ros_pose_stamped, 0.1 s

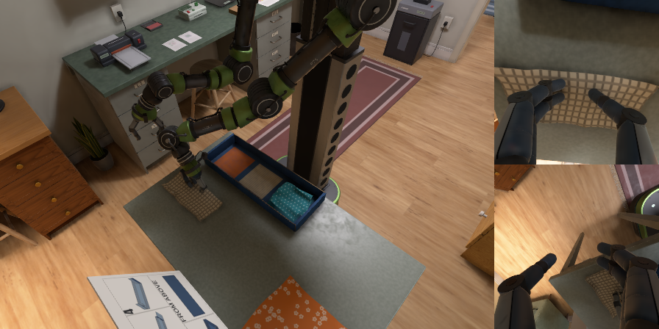R 609 -263 137, 17 -6 -98, -91 36 -18, 60, tips 0 -39 146, 12 38 147, -12 38 147. L 581 1 26, 1 -1 -100, -11 99 -1, 34, tips 0 26 145, 12 -25 146, -12 -25 147. Base. Camera 828 678 950, -38 -52 -77, -75 65 -7
right_pose: {position: {x: 0.6086, y: -0.2630, z: 0.1369}, orientation: {x: -0.559, y: 0.824, z: -0.074, w: 0.051}}
right_gripper: {position: 0.0603}
right_thumb: {thumb_x: 0.0000, thumb_y: -0.0395, thumb_z: 0.1457}
right_index: {index_x: 0.0115, index_y: 0.0383, index_z: 0.1465}
right_middle: {middle_x: -0.0115, middle_y: 0.0376, middle_z: 0.1467}
left_pose: {position: {x: 0.5811, y: 0.0005, z: 0.0257}, orientation: {x: -0.054, y: 0.998, z: -0.006, w: 0.002}}
left_gripper: {position: 0.0340}
left_thumb: {thumb_x: 0.0000, thumb_y: 0.0261, thumb_z: 0.1450}
left_index: {index_x: 0.0115, index_y: -0.0248, index_z: 0.1464}
left_middle: {middle_x: -0.0115, middle_y: -0.0252, middle_z: 0.1468}
base: {forward: 0.0000, left: 0.0000, turn_left: 0.000}

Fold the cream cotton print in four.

right_pose: {position: {x: 0.6088, y: -0.2631, z: 0.1369}, orientation: {x: -0.559, y: 0.824, z: -0.073, w: 0.051}}
right_gripper: {position: 0.0600}
right_thumb: {thumb_x: 0.0000, thumb_y: -0.0390, thumb_z: 0.1456}
right_index: {index_x: 0.0115, index_y: 0.0382, index_z: 0.1469}
right_middle: {middle_x: -0.0115, middle_y: 0.0378, middle_z: 0.1469}
left_pose: {position: {x: 0.5814, y: 0.0007, z: 0.0230}, orientation: {x: -0.055, y: 0.998, z: -0.006, w: 0.002}}
left_gripper: {position: 0.0342}
left_thumb: {thumb_x: 0.0000, thumb_y: 0.0264, thumb_z: 0.1451}
left_index: {index_x: 0.0115, index_y: -0.0253, index_z: 0.1464}
left_middle: {middle_x: -0.0115, middle_y: -0.0247, middle_z: 0.1462}
base: {forward: 0.0000, left: 0.0002, turn_left: 0.000}
